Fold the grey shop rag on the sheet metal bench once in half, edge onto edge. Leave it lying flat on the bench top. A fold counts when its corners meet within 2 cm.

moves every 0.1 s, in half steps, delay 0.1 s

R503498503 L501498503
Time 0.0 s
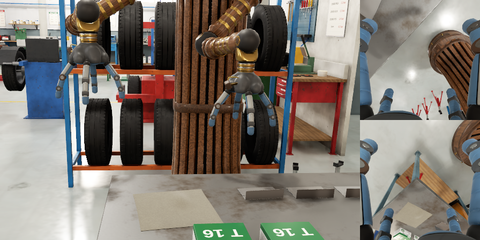C514 R424562575500600500600500509195t500390679i609500679m500609679r391500679e394500674 L560583571500600500400500491196t500610679i610500679m500390679r390500679e533520672

Li503500499r497500499
Li513500495r487500495
Li523500489r477500489
Li529500483r471500483
Li522500484r478500484
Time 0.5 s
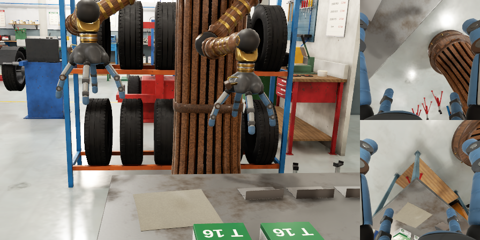C514 R425562575500600500600500509195t500390679i609500679m500609679r391500679e394500674 L560583571500600500400500491196t500610679i633500668m500390679r367500668e533520672

Li512500491r488500491
Li505500496r495500496
Li505500496r495500496
hold
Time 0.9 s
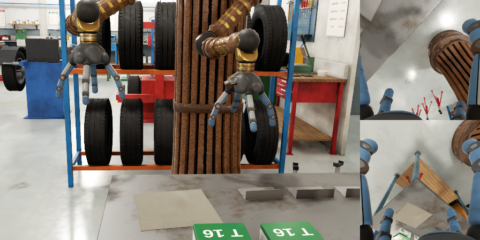C514 R425562575500600500600500509195t500390679i609500679m500609679r391500679e394500674 L559583571500600500400500491196t500610679i644500659m500390679r356500659e533520672

Ri503500499r497500499
Ri513500494r487500494
Ri523500489r477500489
Ri526500486r474500486
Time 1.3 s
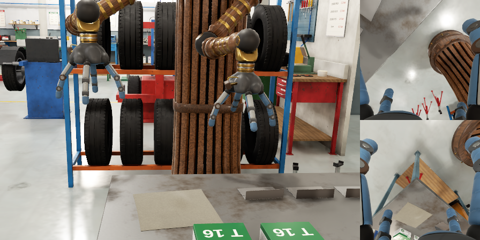C514 R425562575500600500600500509195t500390679i617500676m500609679r383500676e394500674 L559583571500600500400500491196t500610679i646500658m500390679r354500658e533520672

Ri521500486r479500486
Ri513500490r487500490
Ri505500496r495500496
Ri505500496r495500496
